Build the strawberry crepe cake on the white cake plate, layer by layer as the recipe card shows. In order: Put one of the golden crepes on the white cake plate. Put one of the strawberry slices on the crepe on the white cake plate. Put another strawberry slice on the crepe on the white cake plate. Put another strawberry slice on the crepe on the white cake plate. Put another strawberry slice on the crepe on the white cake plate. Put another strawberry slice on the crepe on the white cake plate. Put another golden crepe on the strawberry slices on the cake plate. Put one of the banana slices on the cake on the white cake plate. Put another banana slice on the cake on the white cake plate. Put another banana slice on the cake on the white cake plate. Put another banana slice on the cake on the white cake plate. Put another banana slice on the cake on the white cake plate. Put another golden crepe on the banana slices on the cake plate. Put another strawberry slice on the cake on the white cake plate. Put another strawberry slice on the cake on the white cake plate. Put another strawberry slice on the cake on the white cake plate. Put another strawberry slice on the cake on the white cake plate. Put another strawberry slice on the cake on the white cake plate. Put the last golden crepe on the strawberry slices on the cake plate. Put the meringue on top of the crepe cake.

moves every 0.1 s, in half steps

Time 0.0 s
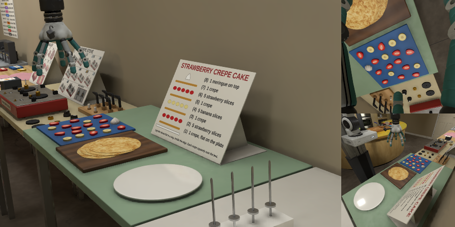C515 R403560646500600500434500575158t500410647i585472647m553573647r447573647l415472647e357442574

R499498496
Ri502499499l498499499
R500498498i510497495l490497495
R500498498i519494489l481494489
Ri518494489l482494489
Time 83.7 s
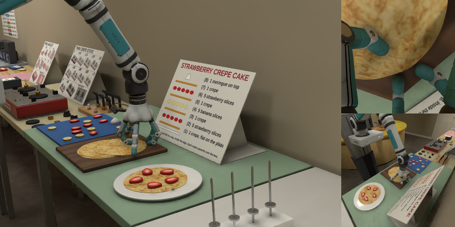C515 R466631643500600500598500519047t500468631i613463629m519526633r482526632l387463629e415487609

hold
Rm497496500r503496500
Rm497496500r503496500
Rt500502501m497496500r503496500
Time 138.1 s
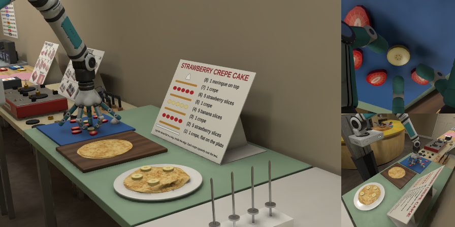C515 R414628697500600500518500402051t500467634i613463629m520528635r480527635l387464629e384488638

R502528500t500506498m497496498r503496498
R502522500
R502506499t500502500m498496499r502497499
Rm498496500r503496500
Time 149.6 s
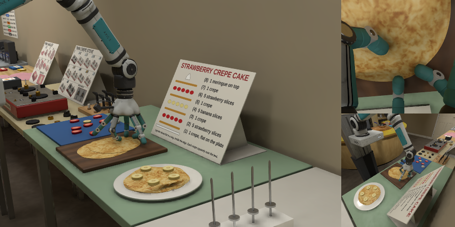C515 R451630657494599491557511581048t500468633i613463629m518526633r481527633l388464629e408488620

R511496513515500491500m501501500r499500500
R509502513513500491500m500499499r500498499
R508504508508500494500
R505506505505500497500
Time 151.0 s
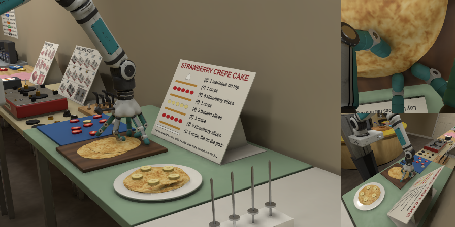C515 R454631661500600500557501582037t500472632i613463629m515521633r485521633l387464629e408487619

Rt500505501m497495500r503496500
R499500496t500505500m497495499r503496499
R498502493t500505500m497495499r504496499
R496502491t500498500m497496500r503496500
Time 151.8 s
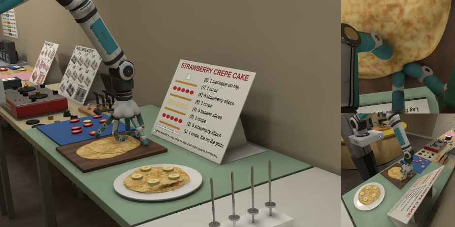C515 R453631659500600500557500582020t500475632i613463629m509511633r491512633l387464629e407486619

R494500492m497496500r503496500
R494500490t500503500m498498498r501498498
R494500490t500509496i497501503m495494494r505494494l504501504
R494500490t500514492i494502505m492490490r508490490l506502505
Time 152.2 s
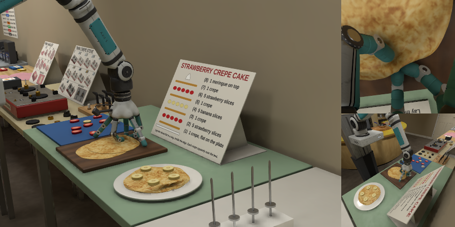C515 R452631658500600500557500582010t500481629i612464630m507507631r493508631l389464631e407486618

R496500493t500513492i493503506m492490490r509490490
R497496495t500509495i494502505m491492492r509492492l506502505
R499492498t500506498i494502505m491494494r509494494l506502505
R497484495i494502505l506502505
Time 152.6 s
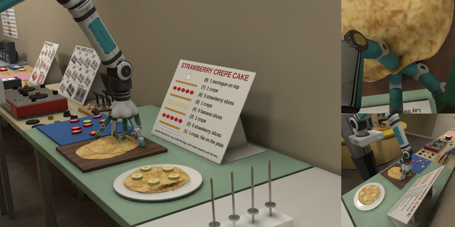C515 R451630657500600500557500582002t500487627i605466636m507502629r493503629l395466636e407485618

R496472493t500507497i494502505m490493493r510493493l506502505
R496454491t500508496i494502504m490493492l507502504
R496442491t500508495i497501502r510492491l505501504
R494450490m489492491
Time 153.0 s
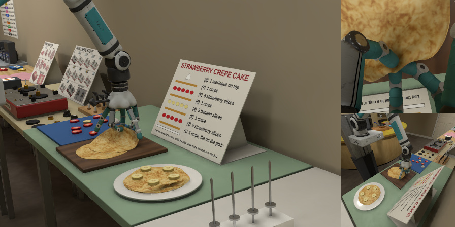C515 R450621656500600500557500582002t500487628i599468641m507502631r493503631l402468641e404478615

R496466493i498501501r510492491l504501502
R497482495t500508495l501500501
Ri497501502m490493491r510493491l501500500
Rt500507495i496501502m490493492r510493492l501500500
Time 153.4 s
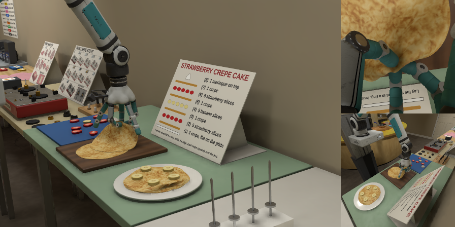C515 R450618655500600500557500582002t500487629i596469642m507502631r493503631l404469642e403474614

R500498498l498499499
Rt500506496i498500501m491494493r509494493
R499496496500502500500t500505497i498500501m491495494r508495494
R498490493500508500500t500504498m492496495r508496495
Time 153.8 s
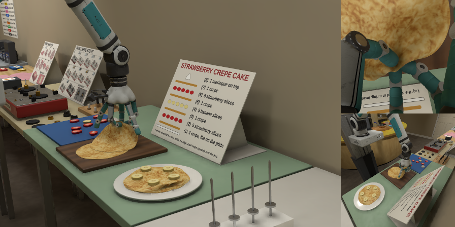C515 R450617655500600500558501581002t500487630i593470644m507502632r493503632l403468642e403474614

R497480487500518500500t500503498m493497496r507497495
R494462476500534500500t500502499m493497497r506497496
R492448467500548500500r506498496
R490442465500554500500m493498497
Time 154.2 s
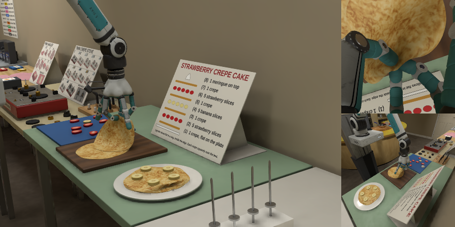C515 R448609650500600500579500562002t500486631i592470644m507502633r494503633l403468642e400468609

R491442463500558500500t500502499r506498497
R493444461500558500500t500501499m494498497r505498497
R496448458500558500500
R500454452500558500500m494498497r505498497l497500498
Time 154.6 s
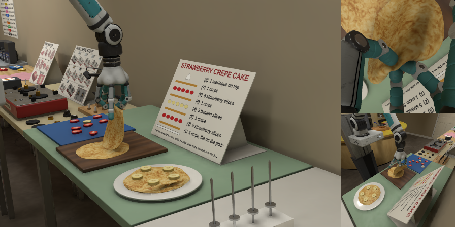C515 R447597641500600500598500522003t500486631i592470644m506502634r494504633l403468642e394459602

R503460449500558500500
R509470442500558502500i500500499l497499498
R514480437500556502500i501500499
R519488433500556500500i500500499l497499497
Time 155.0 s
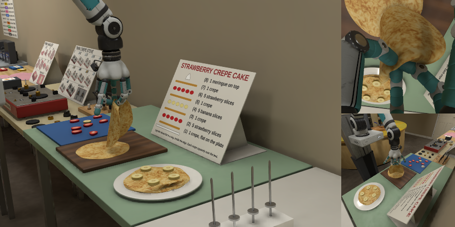C515 R450592629500600500598500479003t500486631i592470644m506502634r494504633l401468640e392454594

R520492429500558500500i501500500
R522494429500558500500
R523496427498558500500
R528498424498556500500l495498497
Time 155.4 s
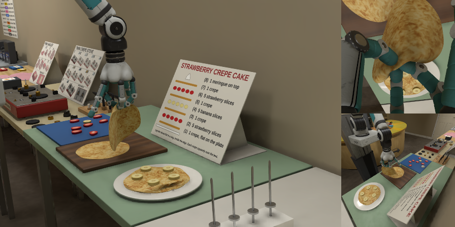C515 R454591616500600500582500443003t500486631i593470644m506502634r494504633l403469642e393452587

R530498421500554500500r505498497
R535504420500550500500
R539508419498540500500i500500499
R544510418498528500500
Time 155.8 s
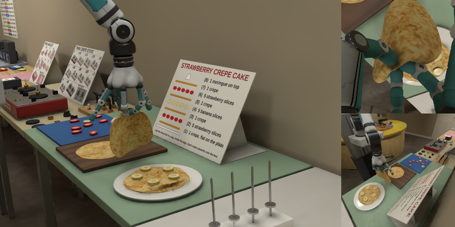C515 R463592596500600500554500416003t500486631i592470644m506502634r494504633l398467639e397453580

R544512418500518500500l501500500
R543514420
R543516422l502501501
R542524424l504502503
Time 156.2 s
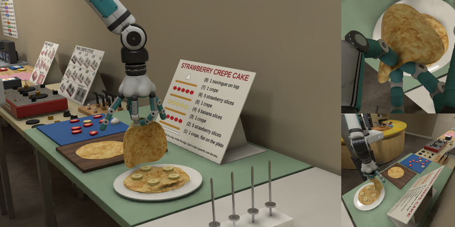C515 R473596579499600501550501413003t500486631i593470643m506502634r494504633l400467640e404457573

R541530428t500501499l505502503
R540536434
R536542439l502500501
R531546444l502501501
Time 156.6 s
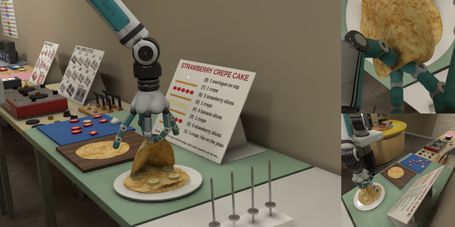C515 R480604567499600501550501413003t500485631i593470643m506502634r494504633l405469642e413465566

R528548447
R524548453
R521548458
R517546465
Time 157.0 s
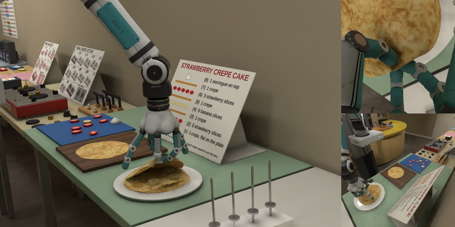C515 R486615556499600501550501413003t500485631i593470643m506502634r494504633l406470643e420475561

R513544472
R507536481
R502528490
R499516496
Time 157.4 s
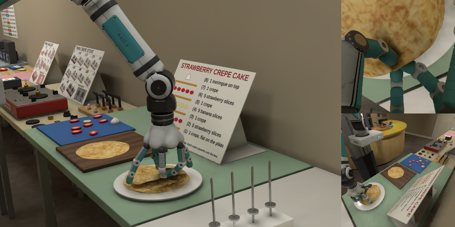C515 R489624552499600501550501413003t500485631i593470643m506502634r494504633l406470643e425482558

hold
hold
hold
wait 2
R495496503
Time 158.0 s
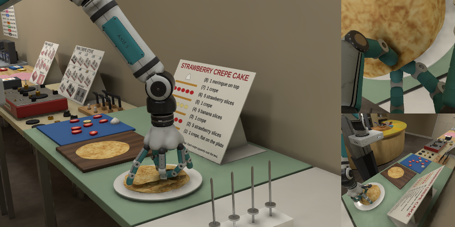C515 R489624552500600501550501413003t500485631i593470643m506502634r494504633l406470643e425482558

hold
hold
hold
R498500500t500499500i502499499m496501498r503500498l499499499
R499498496t500492502i508497496m503511501r496509501l491497494
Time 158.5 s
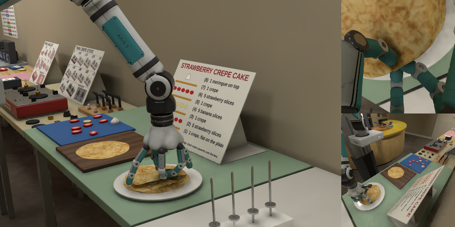C515 R489624552500600501550501413004t500485631i594469642m506503634r494505633l406470643e425482558

R503492488t500484504i517495489m511521502r490518501l487496492
R509486480t500483504i514496491m514523502r487521503l487496491
R513484472i512496491r489515501l488496491
R515484467m506509500r494509500l495498495
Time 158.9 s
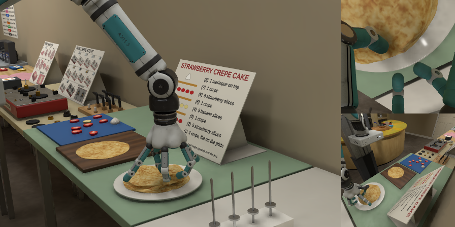C515 R491622548500600501550501413044t500468635i610464632m518524635r483523635l393465634e425482556

R514488470t500498500i503499497r497504500l493498494
R512498476l496499496
R509518482i502499498l497499497
R505530487i503499497l497499497
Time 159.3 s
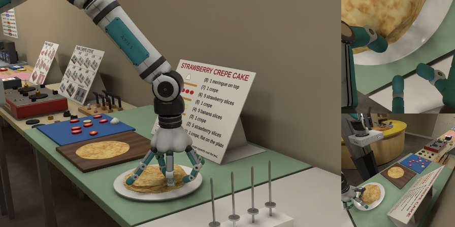C515 R494624542499600501550501413052t500466635i611464631m520527635r480527635l391465632e426485553

R502526492i502499498l498499498
hold
R498484500l496499496
R498464500
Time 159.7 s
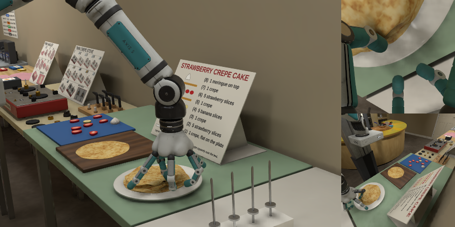C515 R495624541500600501550501413052t500466635i613463629m520527635r480527635l390465632e427487553

R495460505
R490466516500502500500l496498496
R476474545500504500500
R458480574500506500500l497499497
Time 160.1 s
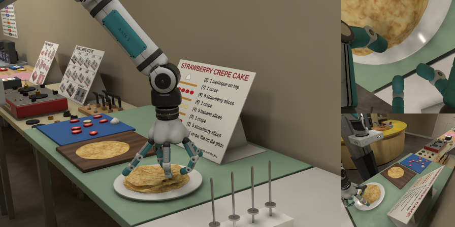C515 R491618548500600501548501412052t500466635i613463629m520527635r480527635l387463629e424481555

R448488590500506500500l500500499
R447494596500506500500
R445498595500506500500l499499499
R445498593500504500500l498499498
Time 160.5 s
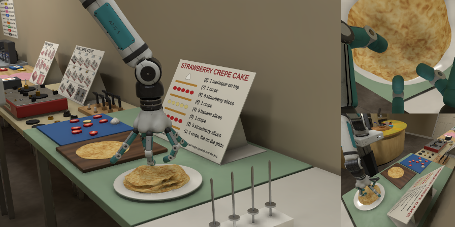C515 R480617569500600500544500410052t500466635i613463629m520527635r480527635l390464631e419473566

R445498595500504500500
R446498598502506500500
R447498596502506500500l499500499
R447496594
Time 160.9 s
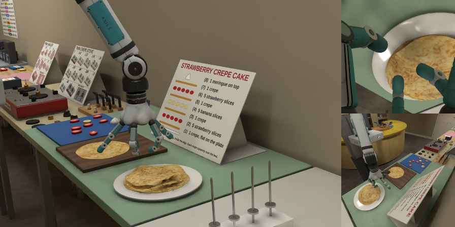C515 R469617590500600500541500409052t500466635i613463629m520527635r480527635l388463630e415469578

R445496595500504500500
R445496595500506500500
R447498596502506500500
R447500596502506500500
